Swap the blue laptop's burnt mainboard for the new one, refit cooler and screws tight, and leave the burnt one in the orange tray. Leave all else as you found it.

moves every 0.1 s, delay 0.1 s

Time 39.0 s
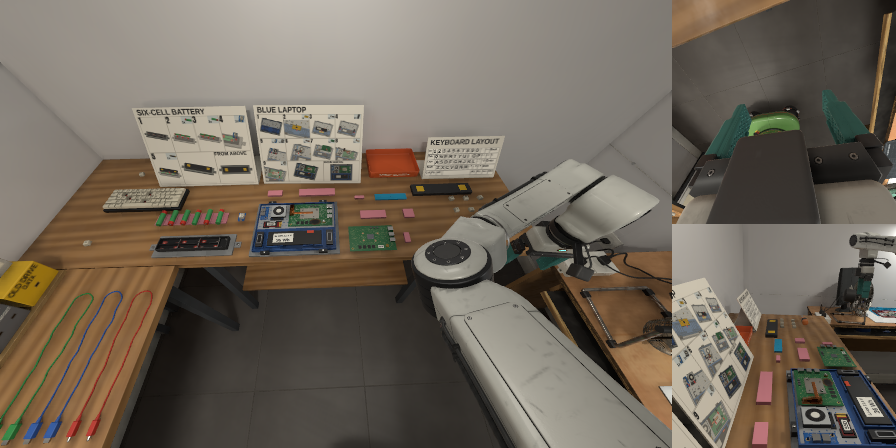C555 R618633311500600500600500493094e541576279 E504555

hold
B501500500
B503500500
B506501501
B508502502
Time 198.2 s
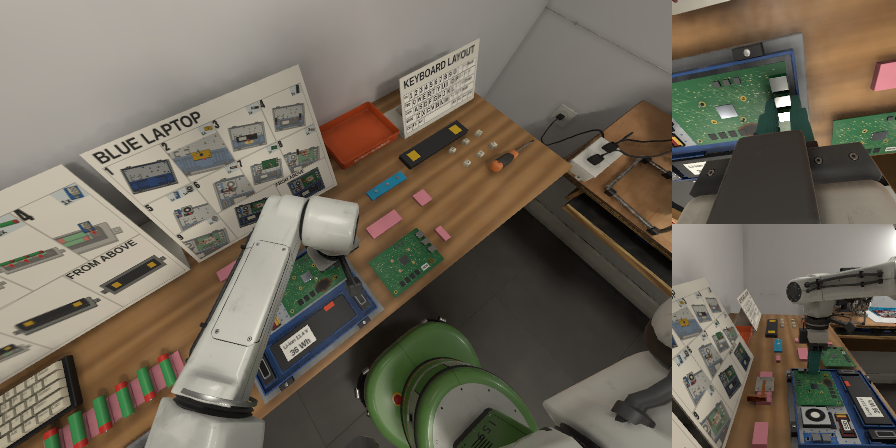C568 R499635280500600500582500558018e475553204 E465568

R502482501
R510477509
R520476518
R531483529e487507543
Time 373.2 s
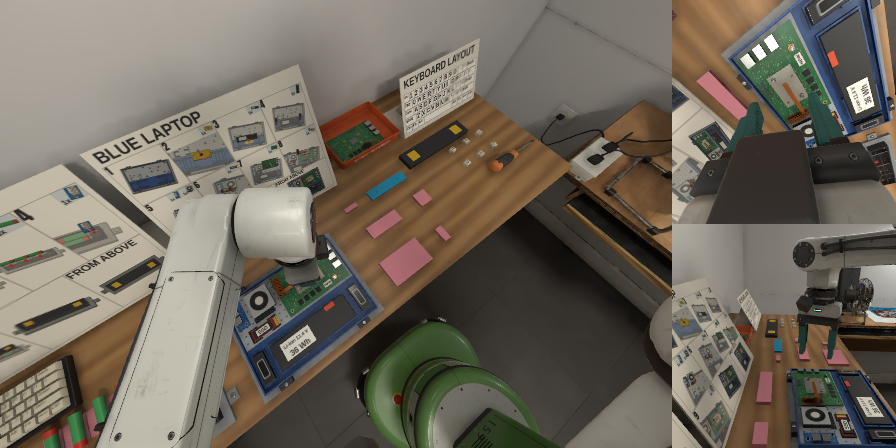C568 R485615273500600500523500403060e480544191 E465568

done
